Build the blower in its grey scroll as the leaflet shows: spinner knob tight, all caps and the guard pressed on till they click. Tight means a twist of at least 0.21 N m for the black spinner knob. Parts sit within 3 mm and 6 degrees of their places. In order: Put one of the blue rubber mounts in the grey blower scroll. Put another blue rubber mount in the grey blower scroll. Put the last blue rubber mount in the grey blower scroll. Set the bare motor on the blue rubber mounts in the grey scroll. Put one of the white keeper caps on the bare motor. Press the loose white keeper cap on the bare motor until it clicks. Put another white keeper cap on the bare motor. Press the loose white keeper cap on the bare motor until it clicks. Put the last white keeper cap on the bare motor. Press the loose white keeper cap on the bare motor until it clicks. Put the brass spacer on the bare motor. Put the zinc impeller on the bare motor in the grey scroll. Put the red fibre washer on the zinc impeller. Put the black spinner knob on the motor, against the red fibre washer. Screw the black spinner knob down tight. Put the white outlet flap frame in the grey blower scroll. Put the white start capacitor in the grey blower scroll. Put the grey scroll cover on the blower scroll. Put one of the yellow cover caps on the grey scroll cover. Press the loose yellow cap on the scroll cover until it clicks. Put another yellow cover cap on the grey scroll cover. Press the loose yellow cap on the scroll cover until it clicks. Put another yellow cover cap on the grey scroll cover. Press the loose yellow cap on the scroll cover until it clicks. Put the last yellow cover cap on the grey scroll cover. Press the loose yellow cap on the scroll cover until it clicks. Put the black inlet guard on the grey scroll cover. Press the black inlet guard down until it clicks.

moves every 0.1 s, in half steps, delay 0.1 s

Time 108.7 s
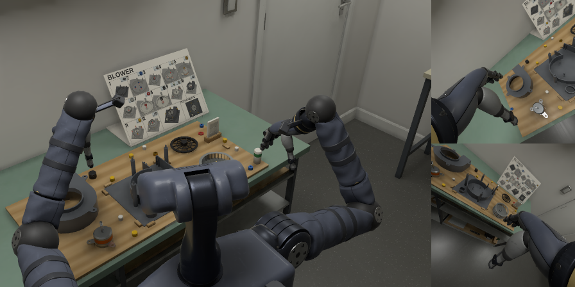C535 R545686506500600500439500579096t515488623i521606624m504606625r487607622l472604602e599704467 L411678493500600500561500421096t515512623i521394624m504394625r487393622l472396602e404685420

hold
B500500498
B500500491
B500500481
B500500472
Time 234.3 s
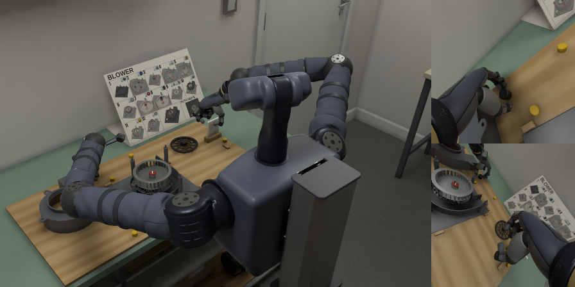C535 R496717592500600500404500529018t517523606i517570608m506543574r490540566l479539560e598654579 L392756568500600500561500421039t515480624i524427625m507426625r490460566l479460559e414698468

Lt500499500i500502500m500502500r499500500
Lt500497500i500504500m500504500r499500500
Lt500497500i500505500m500505500r500500501
Lt500496500i500504500m500505500
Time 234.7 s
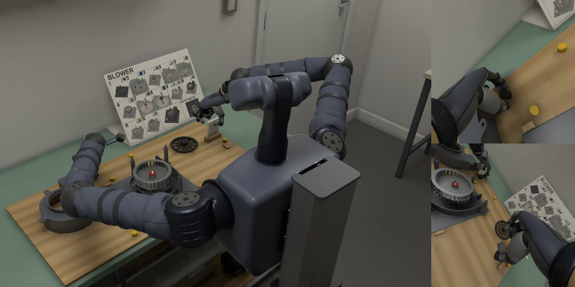C535 R496717592500600500404500529018t517523606i517570608m506543574r490540566l479539560e598654579 L392756568500600500561500421028t515475624i524432626m507432625r490460566l479460559e414698468

Lt500499500m500501500
Lt501494499i500503499m499502499r500500498l500500499
Lt501490497i499505498m499504498r500500497l500500497
Lt501489497m500505498
Lt501489497i499506498m500506498r500500497
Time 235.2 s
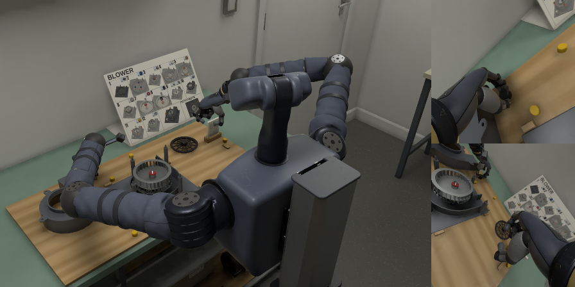C535 R496717592500600500404500529018t517523606i517570608m506543574r490540566l479539560e598654579 L392756568500600500561500421021t515472624i524436625m506435625r490460565l479460558e414698468

Li499506499r500500497l501499498
Ll501499498
Lr500500497l501499498
Ll500500498
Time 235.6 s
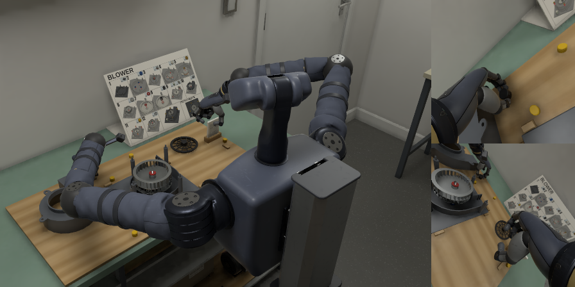C535 R496717592500600500404500529018t517523606i517570608m506543574r490540566l479539560e598654579 L392756568500600500561500421021t515471624i524436625m506436625r490460561l479460555e414698468

Lr500499497l500500498
L500496500
L500476500t500490497r500499498l500499498
L504454499
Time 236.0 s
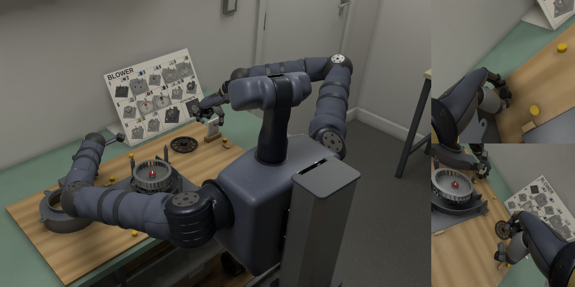C535 R496717592500600500404500529018t517523606i517570608m506543574r490540566l479539560e598654579 L392754568500600500562500421021t515472624i524436626m506436625r490459558l479459552e414697468

L516440494500492500500r500499498
L530436489500484500500e491468496
L545440486500474500500e494466500
L556446483500466500500r499498499
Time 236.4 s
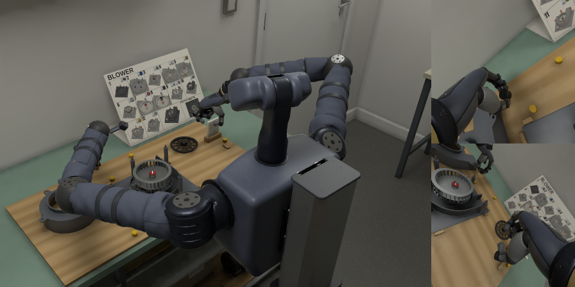C535 R496717592500600500404500529018t517523606i517570608m506543574r490540566l479539560e598654579 L396742566500600500568500427021t515472624i524436625m506436625r490458556l478458551e412693467

L563452481500464500500
L566456482498464500500
L571460481498462500500
L573464479498462500500
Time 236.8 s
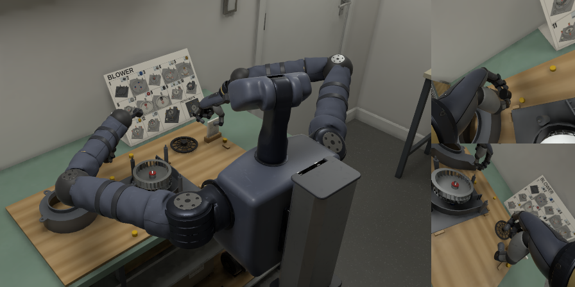C535 R496717592500600500404500529018t517523606i517570608m506543574r490540566l479539560e598654579 L410732562500600500585500447020t515472624i524436625m506436625r490457556l478458551e412688469

L569468480498462500500
L565474481498464500500
L563480481498464500500e520482536
L561484480498462500500e521464538
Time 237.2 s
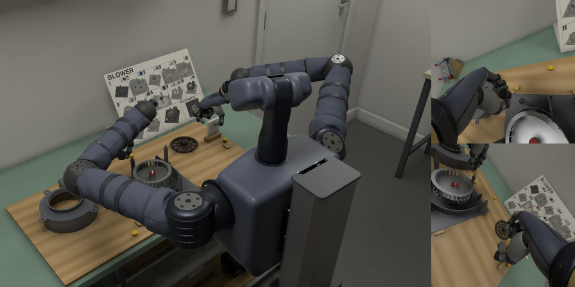C535 R496717592500600500404500529018t517523606i517570608m506543574r490540566l479539560e598654579 L426725557500600500597500476020t515472624i524436625m506436625r490457556l478458551e417685477

Re502504500 L563486479498462500500e523458539
L565490479499462498500e529458540
Re500494500 L564492483500462498500e533460539
L562498484498464500500e535458540
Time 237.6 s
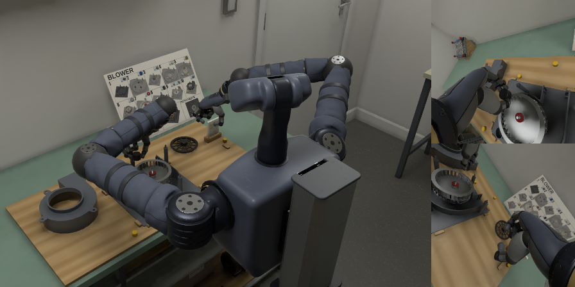C535 R496717592500600500404500530018t517523606i517570608m506543574r490540566l479539560e598655579 L438723553500600501600500501020t515472624i524436625m506436625r490457556l478458551e421678483

L553510486498470500500e533466535
L542524490498476500500e526484527
L526534494500486500500e516492516
L511538499e507494506
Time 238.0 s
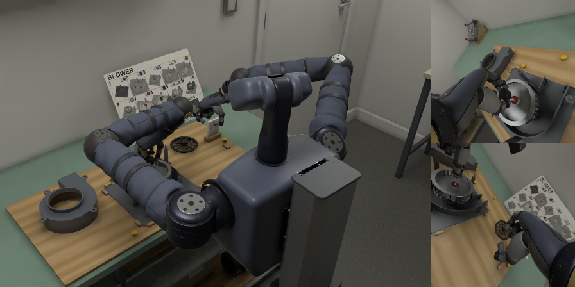C535 R496717592500600500404500529018t517523606i517570608m506543574r490540566l479539560e598654579 L448726551499600500598501521020t515472624i524436625m506436625r490457556l478458551e427671491

L502524499e503496503
L500508498499500498500e500500500
hold
hold
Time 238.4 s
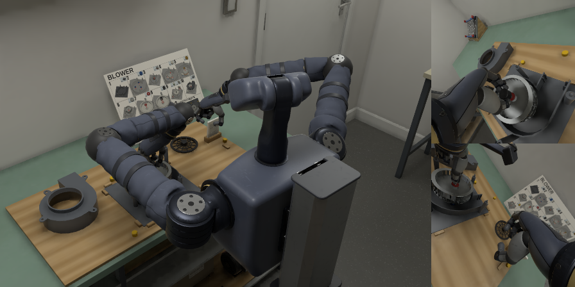C535 R496717592500600500404500529018t517523606i517570608m506543574r490540566l479539560e598654579 L449731550500600500597500522020t515472624i524436625m506436625r490457556l478458551e428671492

hold
L500504502e502492500
L501508502e505488503
L502508500e505490503
L500510500e505490503
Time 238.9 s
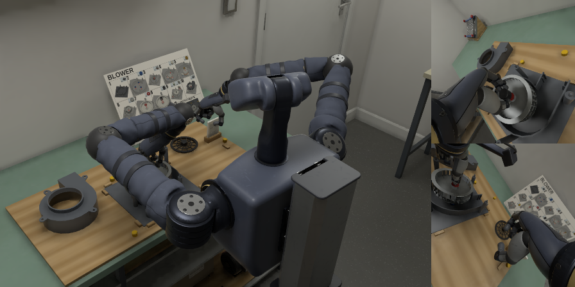C535 R496717592500600500404500529018t517523606i517570608m506543574r490540566l479539560e598654579 L449732550500600500597500522020t515472624i524436625m506436625r490457556l478458551e429669492

L498510500e502492500
L500510500e502494500
L500510498e502494500
L498500500e498506500
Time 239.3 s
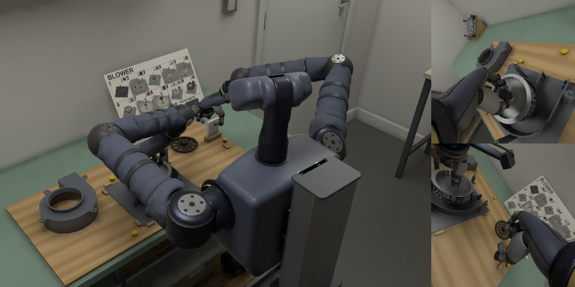C535 R496717592500600500404500529018t517523606i517570608m506543574r490540566l479539560e598654579 L449733551500600500597500522020t514472624i523437625m506436625r490457556l478458551e429668492

Lt501489498m500504499e498506500
hold
hold
hold
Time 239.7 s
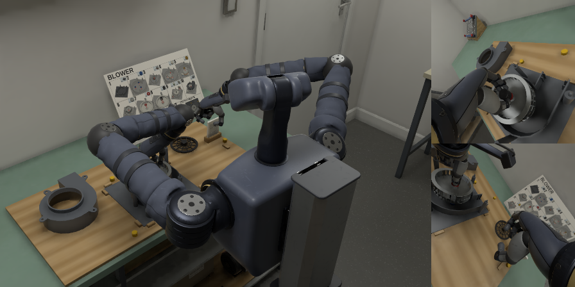C535 R496717592500600500404500529018t517523606i517570608m506543574r490540566l479539560e598654579 L449733551500600500597500522021t514472624i523437625m506436625r490457556l478458551e429668492

hold
L500494498
L500488498e502484499
L500490500
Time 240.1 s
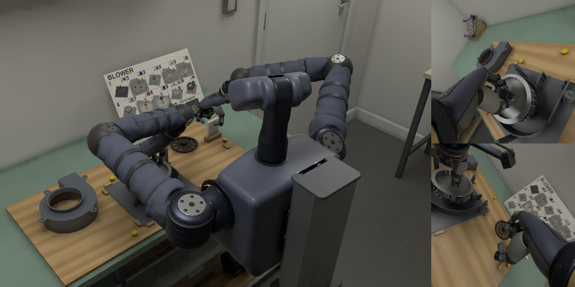C535 R496717592500600500404500529018t517523606i517570608m506543574r490540566l479539560e598654579 L449732550500600500597500522020t514472624i524437625m506436625r490457556l478458551e430666492

hold
hold
hold
L500502500
L500506498
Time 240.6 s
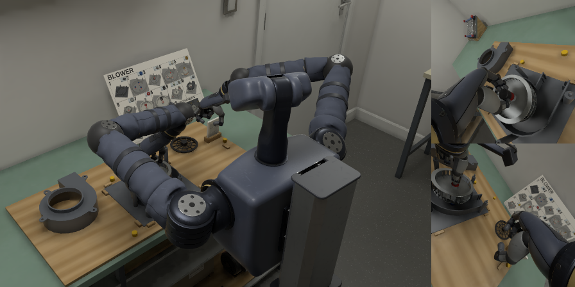C535 R496717592500600500404500529018t517523606i517570608m506543574r490540566l479539560e598654579 L449731551500600500597500522020t514472624i524437625m506436625r490457556l478458551e430665492

L500508498
L500510500
L500510500
L500510500
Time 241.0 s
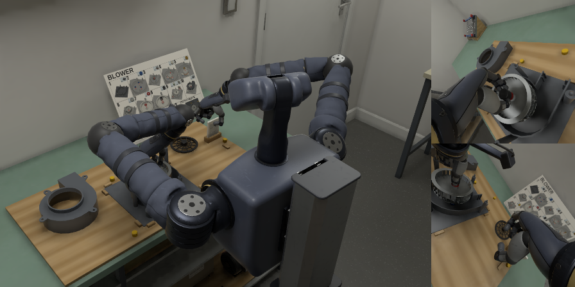C535 R496717592500600500404500529018t517523606i517570608m506543574r490540566l479539560e598654579 L449733550500600500597500522020t514472624i524437625m506436625r490457556l478458551e430666492

L500510500
L500504500
hold
hold
L502500500500514500500
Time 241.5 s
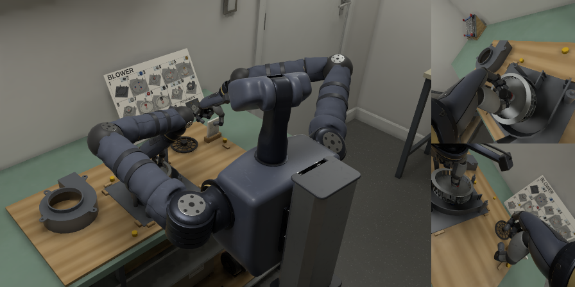C535 R496717592500600500404500529018t517523606i517570608m506543574r490540566l479539560e598654579 L449734550500600500597500522020t514471624i524436626m506436625r490457556l478458551e430667492

L502500500500528500500i499507498
L500500500500544500500
L500500500500558500500e477482469
L500500500500574500500
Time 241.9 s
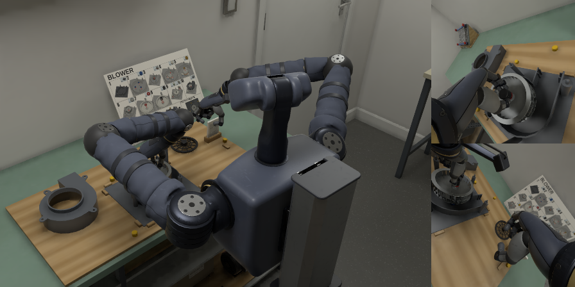C535 R496717592500600500404500529018t517523606i517570608m506543574r490540566l479539560e598654579 L449734550500600499600500503020t514471624i524436626m506435625r490457556l478458551e427666490

L500500500500586500500
L500500500500594498500e455490431
L500502500500598498500
L502500500502600499500e456502419
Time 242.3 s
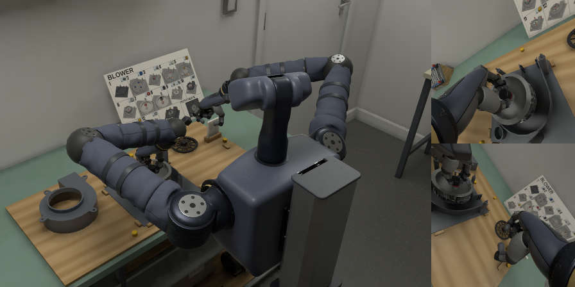C535 R496717592500600500404500529018t517523606i517570608m506543574r490540566l479539560e598654579 L449734550500600499583500444020t514472624i524437625m506436625r490457556l478458551e419663478

L502502499502600499500
L502502499500596500500
L502500499500592500500e485492453
L502500500500580498500
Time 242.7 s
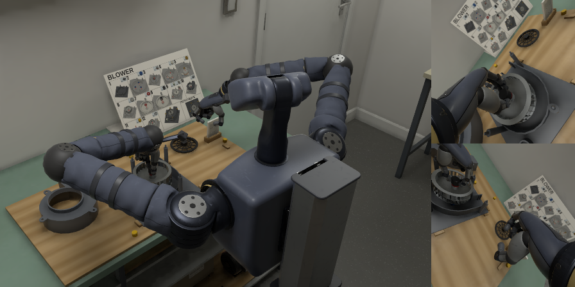C535 R496717592500600500404500529018t517523606i517570608m506543574r490540566l479539560e598654579 L449734550499600499524500403020t514472624i524437625m506436625r490457556l478458551e411664462

L502500500500570498500
L500500500500566500500
L500500500502564500500e496524501
L500500502500566500500
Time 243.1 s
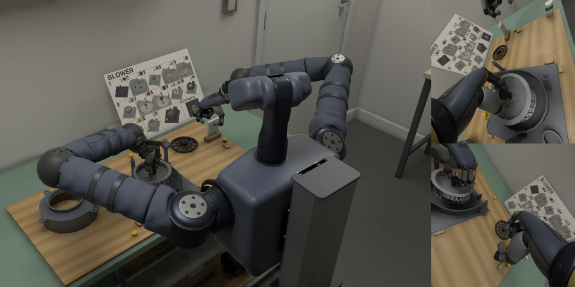C535 R496717592500600500404500529018t517523606i517570608m506543574r490540566l479539560e598654579 L449734550500600499469499405020t514472624i524437625m506436625r490457556l478458551e409664458

L500500500500574500500
L502500500500582498500
L502500500500590500500e516542553
L502500500500598500500
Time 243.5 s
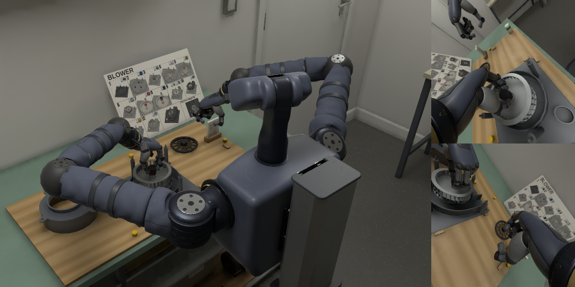C535 R496717592500600500404500529018t517523606i517570608m506543574r490540566l479539560e598653579 L449734550500600500425500434020t515472624i524437625m506436625r490457556l478458551e409675461

L502500500500600500500
L502500500500602500500e544516587
L502500500500602502500
L502500500500600502500e560500589
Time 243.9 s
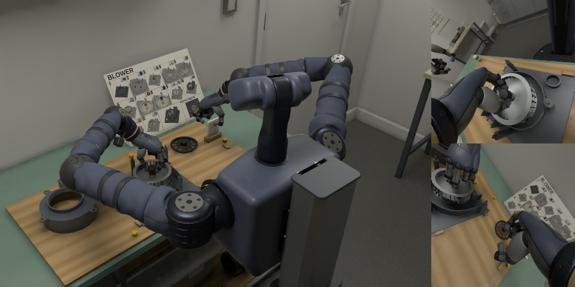C535 R496717592500600500404500529018t517523606i517570608m506543574r490540566l479539560e598653579 L449734550500600501400500502020t516472624i524437625m506437625r490457556l478458551e416680477

L502500500500592502500
L501500502499582504500
R500498500 L501500502499564504500e546492548
L502500500497548503500
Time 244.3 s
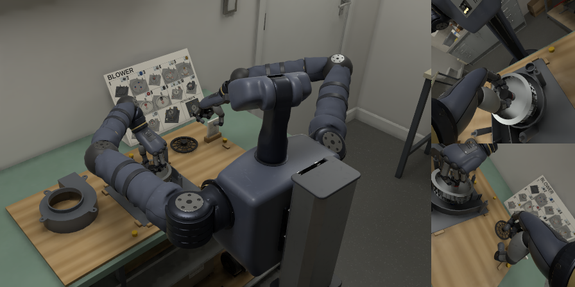C535 R496717592500600500404500529018t517523606i517570608m506543574r490540566l479539560e598654579 L449734550501600501423500564020t516472624i524437625m506437625r490457556l478458551e428681492

L500500500500528502500t498488497i499506498m500503499
L500500502500510502500
L502500500
L502500500
